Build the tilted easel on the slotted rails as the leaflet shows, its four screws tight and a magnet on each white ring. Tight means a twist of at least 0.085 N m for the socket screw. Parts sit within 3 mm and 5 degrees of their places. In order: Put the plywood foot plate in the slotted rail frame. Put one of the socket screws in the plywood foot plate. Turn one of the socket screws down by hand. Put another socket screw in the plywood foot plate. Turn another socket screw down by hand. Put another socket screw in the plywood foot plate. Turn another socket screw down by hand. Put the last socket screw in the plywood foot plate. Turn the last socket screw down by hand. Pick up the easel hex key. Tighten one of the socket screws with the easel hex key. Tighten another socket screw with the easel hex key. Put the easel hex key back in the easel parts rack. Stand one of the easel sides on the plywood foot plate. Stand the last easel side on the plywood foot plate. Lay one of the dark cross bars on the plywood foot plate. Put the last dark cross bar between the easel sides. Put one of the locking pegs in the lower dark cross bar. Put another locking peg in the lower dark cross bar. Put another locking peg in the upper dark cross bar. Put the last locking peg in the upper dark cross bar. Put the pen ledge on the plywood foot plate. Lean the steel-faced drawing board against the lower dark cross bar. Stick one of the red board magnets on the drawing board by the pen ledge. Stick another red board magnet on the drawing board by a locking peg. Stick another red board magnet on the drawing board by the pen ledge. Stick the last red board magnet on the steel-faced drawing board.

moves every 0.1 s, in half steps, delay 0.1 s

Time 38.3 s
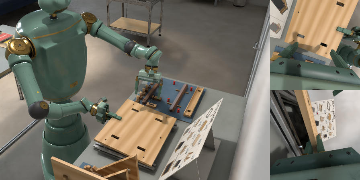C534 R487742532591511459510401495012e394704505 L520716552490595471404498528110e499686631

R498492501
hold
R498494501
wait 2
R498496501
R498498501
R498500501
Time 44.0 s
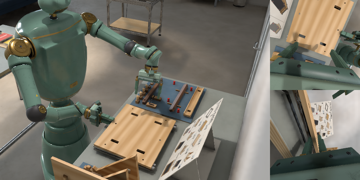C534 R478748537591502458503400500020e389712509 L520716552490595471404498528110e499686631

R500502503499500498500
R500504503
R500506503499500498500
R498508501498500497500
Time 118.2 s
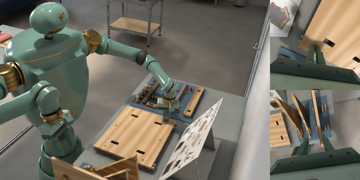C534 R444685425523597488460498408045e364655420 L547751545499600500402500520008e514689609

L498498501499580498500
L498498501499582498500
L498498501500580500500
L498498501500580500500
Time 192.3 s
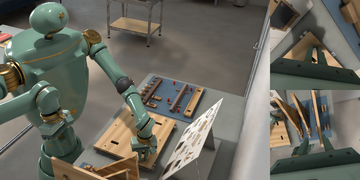C534 R444685425523597488460498408045e364655420 L514751475500600500402500483015e492695543

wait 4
L500498500500500500496
hold
L500498500500500500497
hold
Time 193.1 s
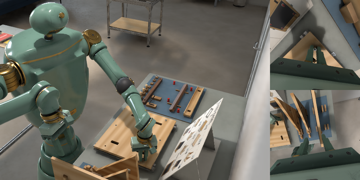C534 R444685425523597488460498408045e364655420 L514751475500600500401500483011e492695543

L498500501500500500497
hold
hold
hold
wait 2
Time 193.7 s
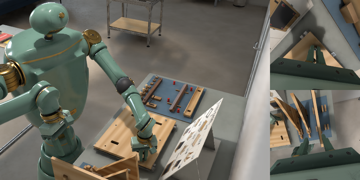C534 R444685425523597488460498408045e364655420 L514751475500600500401500483008e492695543

L500498500
hold
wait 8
L500498500499512498500
L500498500499542498500
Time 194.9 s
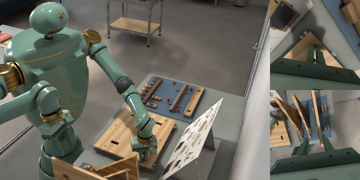C534 R444685425523597488460498408045e364655420 L514751475500600500401500484008e492695543

L500498500500568500500
L498498501500580500500
L498498501500582500500
L498498501500582500500
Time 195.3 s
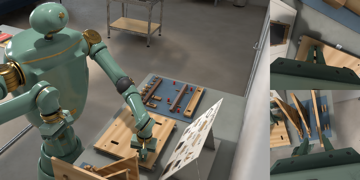C534 R444685425523597488460498408045e364655420 L514751475500600500405500532008e492695543

L498498501500580500500
L498498501500580500500
L500498500500582500500
L500498500500582500500
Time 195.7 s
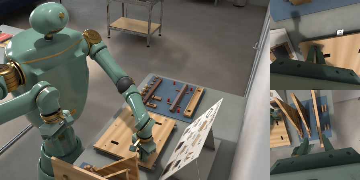C534 R444685425523597488460498408045e364655420 L515751475500600500440500580008e493695543

L500498500500580500500
L500498500500580500500
L500498500500580500500
L500498500500582500500
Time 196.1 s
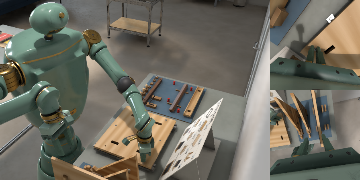C534 R444685425523597488460498408045e364655420 L515751475500600500488500599008e493694544

L498498501500582500500
L498498501500580500500
L498498501498580501500
L498498501498580501500
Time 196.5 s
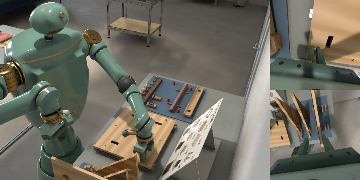C534 R445685425523597488460498408045e364655420 L515751475500600500553500585008e494694544

L498498501500580500500
L500498500500582500500
L500498500500582500500
L500498500500568500500
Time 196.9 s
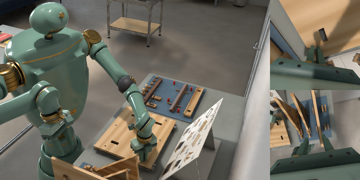C534 R444685425523597488460498408045e364655420 L515751474500600500592500540008e494694544

L500498500500536500500
hold
hold
L500498500500500500507
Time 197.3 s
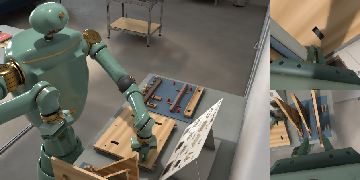C534 R444685425523597488460498408045e364655420 L515751474500600500598500518008e494694544

hold
L498500501
hold
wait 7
L500498500500490500500
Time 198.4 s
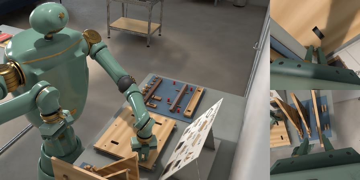C534 R444685425523597488460498408045e364655420 L515751474500600500598500517015e494694544

L500498500500466500500
L500498500500446500500
L498500501500440500500
L498500501500438500500
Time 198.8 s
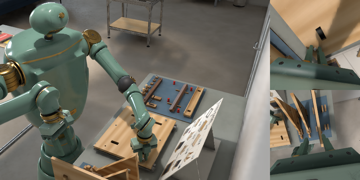C534 R444685425523597488460498408045e364655420 L515751474500600500592500539015e494694544

L498500501500438500500
L501498502500436500500
L501498502500438500500
L501498502502436499500
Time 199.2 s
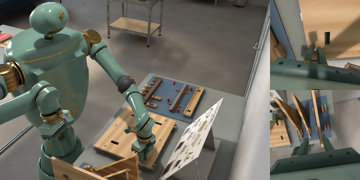C534 R444685425523597488460498408045e364655420 L515751475499600500565500576015e494695544

L498500501502438499500
L498498501499438498500
L498498501499438498500
L501498502500438500500
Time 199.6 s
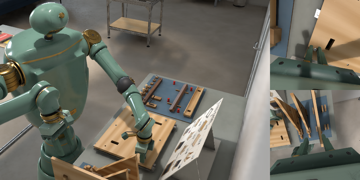C534 R444685425523597488460498408045e364655420 L515751475500600500524500597015e493695544

L500500500501438502500
L500500500500436500500
L498498501500436500500
L498500501500438500500
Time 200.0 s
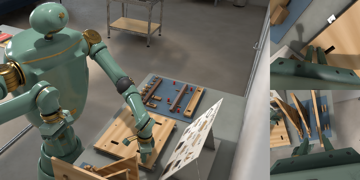C534 R444685425523597488460498408045e364655420 L515751475500600500478500598015e492695543

L497500500500438500500
L498500501500438500500
L500498500500438500500
L500498500502438499500
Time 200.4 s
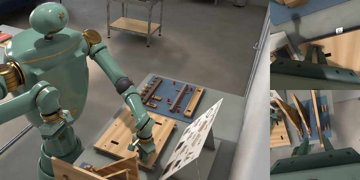C534 R444685425523597488460498408045e364655420 L515751475500600500436500577015e492696543

L498498501502438499500
L500500503500438500500
L500500503500436500500
L501498502500436500500
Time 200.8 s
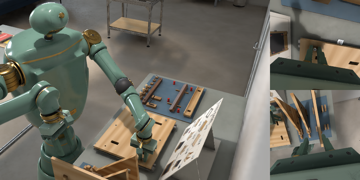C534 R444685425523597488460498408045e364655420 L514751475500600500409500541015e491696543

L500498500500438500500
L498498501500438500500
L498500501500448500500
L500500500500472500500
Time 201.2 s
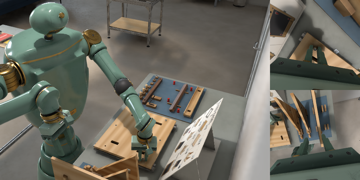C534 R444685425523597488460498408045e364655420 L515751475500600501400500501015e490697542

hold
L499498498
L497498500500500500500
L498498501
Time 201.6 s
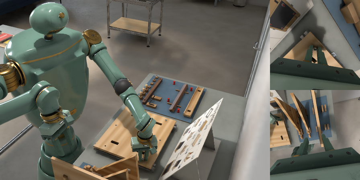C534 R444685425523597488460498408045e364655420 L514751475500600501402500483015e490697542

hold
hold
L500500500500500500496
hold
hold
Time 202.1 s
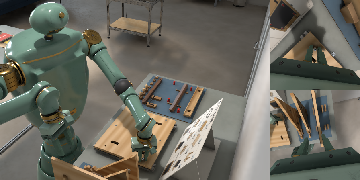C534 R444685425523597488460498408045e364655420 L514751475500600501402500482015e490697542

L498498501499500498497
hold
L498498501500500500497
hold
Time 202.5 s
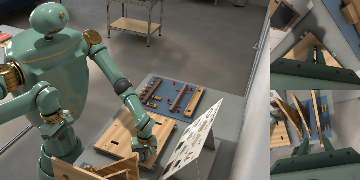C534 R445685425523597488460498408045e364655420 L514751475500600500402500482009e490697542

hold
hold
hold
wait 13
L500498500500512500500
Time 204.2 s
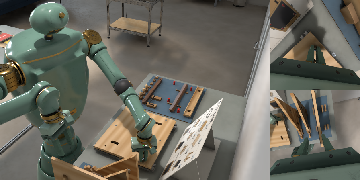C534 R444685425523597488460498408045e364655420 L514751475500600501402500482009e490697542

L500498500500544500500
L498498501500570500500
L498498501500580500500
L498498501500580500500
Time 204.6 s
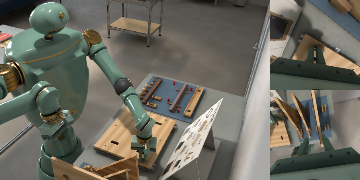C534 R444685425523597488460498408045e364655420 L514751475500600500402500518009e490697542

L498498501500580500500
L500498500500580500500
L500498500500580500500
L500498500500582500500
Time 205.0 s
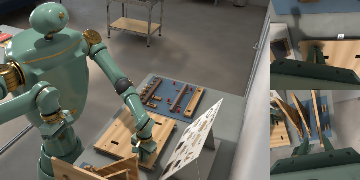C534 R444685425523597488460498408045e364655420 L515751475500600500429500570009e491696543

L500498500500582500500
L501498502500580500500
L501498502500580500500
L501498502500582500500
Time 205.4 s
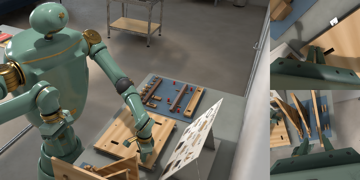C534 R444685425523597488460498408045e364655420 L515751475500600500481500598009e492696543

L498498501500582500500
L498498501500580500500
L498498501500580500500
L498498501500582500500
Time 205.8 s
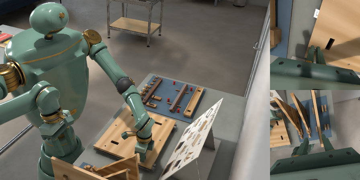C534 R444685425523597488460498408045e364655420 L515751475500600500539500592009e492696544

L498498501500582500500
L500498500500580500500
L500498500500580500500
L500498500500582500500
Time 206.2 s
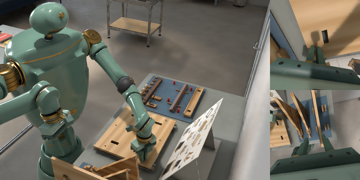C534 R444685425523597488460498408045e364655420 L515751475500600500584500554009e493695544

L500498500500570500500
L500498500500538500500
hold
hold
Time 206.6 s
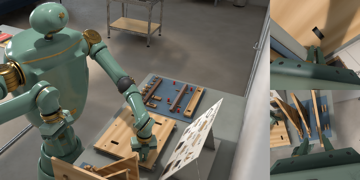C534 R444685425523597488460498408045e364655420 L515751475500600500599500517009e493695544

L500500500500500500507
hold
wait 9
L498498501
hold
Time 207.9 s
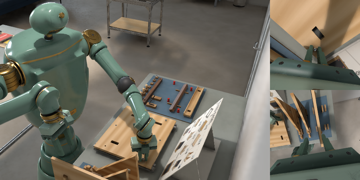C534 R444685425523597488460498408045e364655420 L515751474500600500599500517016e493695544

L501496502
L501498502
hold
hold
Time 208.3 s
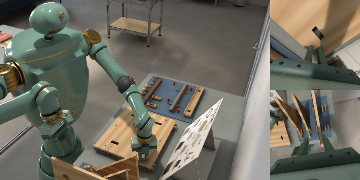C534 R444685425523597488460498408045e364655420 L515751475500600500599500517016e494695544

L498498501500486500500
L498498501500462500500
L500498500500444500500
L500500500500438500500
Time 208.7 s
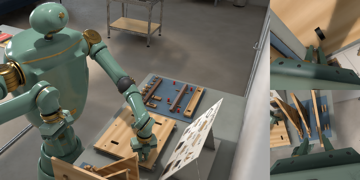C534 R444685425523597488460498408045e364655420 L515751475500600500594500535016e493695544

L500500500500436500500
L498500501500436500500
L498498501500438500500
L498498501500438500500
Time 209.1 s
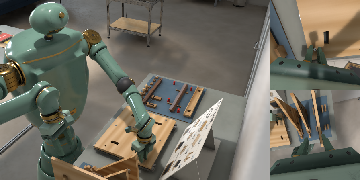C534 R444685425523597488460498408045e364655420 L515751475500600500568500573016e493695544

L500498500502438499500
L500500500502438499500
L497500500500438500500
L498500501500438500500
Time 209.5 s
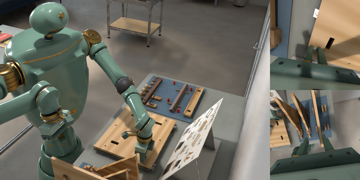C534 R444685425523597488460498408045e364655420 L515751475500600501528499596016e492695543

L498498501500436500500
L498498501500436500500
L498500501500438500500
L501498502500438500500
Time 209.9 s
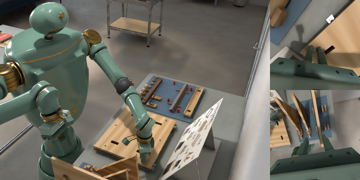C534 R444685425523597488460498408045e364655420 L515751475499600500482500598016e491696543

L501498502502438499500
L500498500502438499500
L500500500500438500500
L498500501500438500500
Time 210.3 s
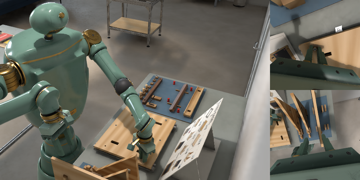C534 R444685425523597488460498408045e364655420 L515751475500600501440499580016e490696542

L498498501500438500500
L498498501499438498500
L498500501500438500500
L501500502500436500500
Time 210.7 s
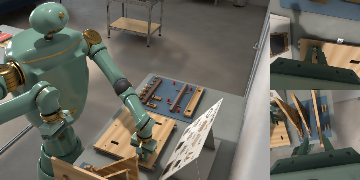C534 R444685425523597488460498408045e364655420 L514751475500600500411500545016e490697542

L500498500500436500500
L498500501500438500500
L498500501502438499500
L500498500500452500500
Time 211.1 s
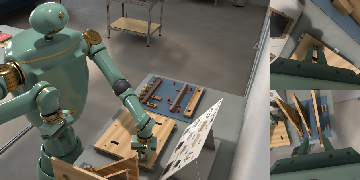C534 R444685425523597488460498408045e364655420 L514751475500600500400500499016e489698542

L500498500500476500500
hold
hold
hold
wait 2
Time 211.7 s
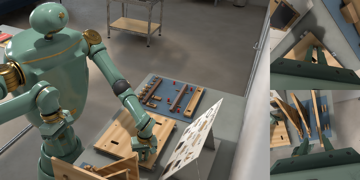C534 R444685425523597488460498408045e364655420 L514751475500600500401500483016e488698541

hold
L498498501500500500496
hold
L498500501500500500497
hold
L498500501500500500497
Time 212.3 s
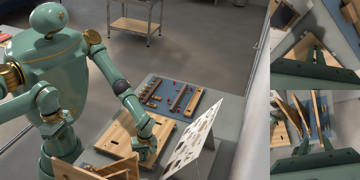C534 R444685425523597488460498408045e364655420 L514751475500600500401500483009e488698542

hold
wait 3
L500500500
hold
hold
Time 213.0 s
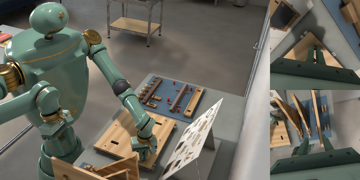C534 R444685425523597488460498408045e364655420 L514751475500600500401500483009e488698541

hold
hold
hold
L500498500
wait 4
L500498500500518500500
L500498500500550500500
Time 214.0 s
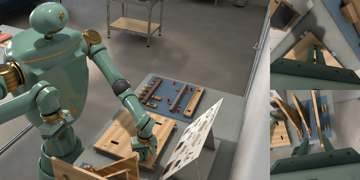C534 R444685425523597488460498408045e364655420 L514751475500600501401500484009e488698541

L500498500498572501500
L500498500498580501500
L500498500500580500500
L500498500500582500500
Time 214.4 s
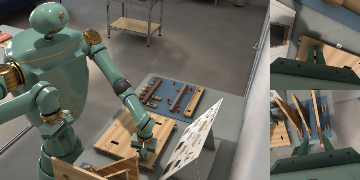C534 R444685425523597488460498408045e364655420 L515751475499600500407499536009e489697542

L498498501500580500500
L498498501499580498500
L498498501500580500500
L498498501500582500500
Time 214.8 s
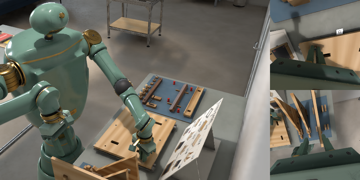C534 R445685425523597488460498408045e364655420 L515751475500600501443500582009e490697542

L500498500500582500500
L500498500500580500500
L500498500500580500500
L500498500500580500500
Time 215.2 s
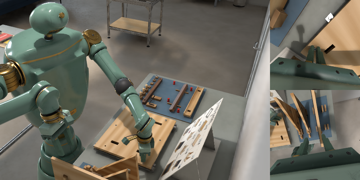C534 R444685425523597488460498408045e364655420 L515751475500600501499499600009e491696543

L498498501500582500500
L498498501498582501500
L498498501498580501500
L500498500500580500500
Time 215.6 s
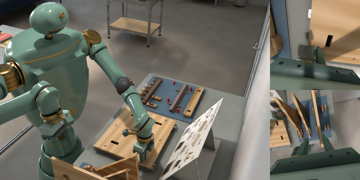C534 R444685425523597488460498408045e364655420 L515751475500600500550500587009e492696543

L500498500500580500500
L500498500500580500500
L498498501500582500500
L498498501500564500500
